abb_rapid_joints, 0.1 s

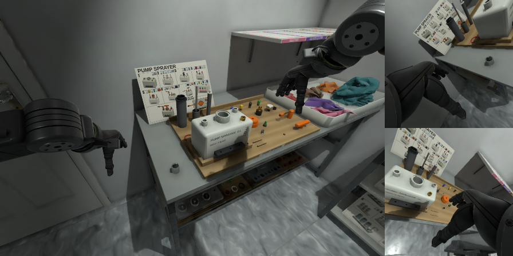R joints -18 133 33 104 109 -57 40, 517 -271 304, 0 0 -100, 100 0 0, 81, tips 13 -10 103, 18 89 104, 3 89 105, -11 90 102, -24 88 86. L joints 112 65 -96 135 71 -81 72, 442 199 174, 0 0 -100, -100 0 0, 81, tips 13 10 103, 18 -89 104, 3 -90 105, -11 -90 102, -24 -88 86. Torso joints 630. Base. Head -1 36. Camera 140 -2 495, 80 -2 -60, -2 -100 0
T_ROB_R: MoveAbsJ [-17.6,133.3,32.8,104.3,108.9,-57.2,39.9], vmax, fine, tool0;
T_ROB_R: g_MoveTo 80.6;
T_ROB_R: Set_thumb [12.5,-10.3,103.3];
T_ROB_R: Set_index [17.8,89.0,104.3];
T_ROB_R: Set_middle [3.3,89.5,105.3];
T_ROB_R: Set_ring [-10.6,89.9,102.2];
T_ROB_R: Set_little [-23.7,87.8,85.8];
T_ROB_L: MoveAbsJ [111.7,64.6,-95.7,134.6,71.4,-80.9,71.8], vmax, fine, tool0;
T_ROB_L: g_MoveTo 80.6;
T_ROB_L: Set_thumb [12.6,10.4,103.3];
T_ROB_L: Set_index [17.7,-89.1,104.2];
T_ROB_L: Set_middle [3.3,-89.6,105.2];
T_ROB_L: Set_ring [-10.5,-90.1,102.1];
T_ROB_L: Set_little [-23.6,-87.9,85.7];
Set_torso [630.0];
Set_base [0.0,0.0,0.0];
Set_head [-1.2,36.4];

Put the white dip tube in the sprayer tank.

T_ROB_R: MoveAbsJ [-17.6,133.4,32.9,104.0,109.1,-57.4,39.7], vmax, fine, tool0;
T_ROB_L: MoveAbsJ [111.7,64.6,-95.6,134.5,71.6,-81.0,71.7], vmax, fine, tool0;
